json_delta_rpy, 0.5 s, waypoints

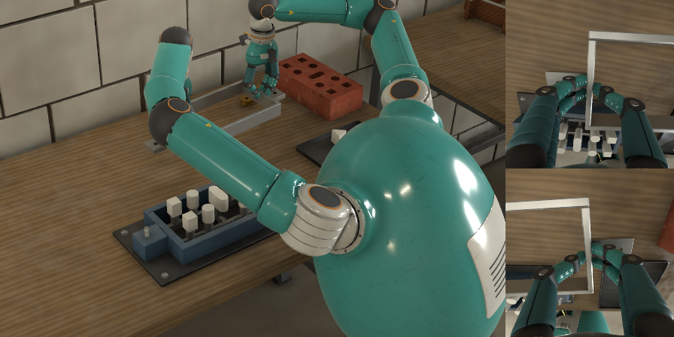R 482 -305 996, 0 0 -100, -34 -94 0, 2, tips 0 -12 144, 12 8 146, -12 8 146. L 575 -49 995, 10 -4 -99, -34 -94 0, 2, tips 0 10 144, 12 -10 146, -12 -9 146. Base. Camera -391 1312 2059, 39 -72 -58, -87 -49 2

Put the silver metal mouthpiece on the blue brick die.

{"right": {"position": {"x": -107.7, "y": 163.3, "z": 8.3}, "rotation": {"roll": 0.1, "pitch": 0.1, "yaw": -3.4}, "grip": 0.00, "thumb": {"thumb_x": 0.0, "thumb_y": 30.1, "thumb_z": -19.6}, "index": {"index_x": 0.0, "index_y": -25.9, "index_z": -15.0}, "middle": {"middle_x": 0.0, "middle_y": -24.4, "middle_z": -14.4}}, "left": {"position": {"x": -93.1, "y": 156.3, "z": 10.0}, "rotation": {"roll": -0.1, "pitch": 0.3, "yaw": -3.5}, "grip": 0.00, "thumb": {"thumb_x": 0.0, "thumb_y": -31.3, "thumb_z": -21.2}, "index": {"index_x": 0.0, "index_y": 24.9, "index_z": -14.0}, "middle": {"middle_x": 0.0, "middle_y": 24.9, "middle_z": -14.0}}}
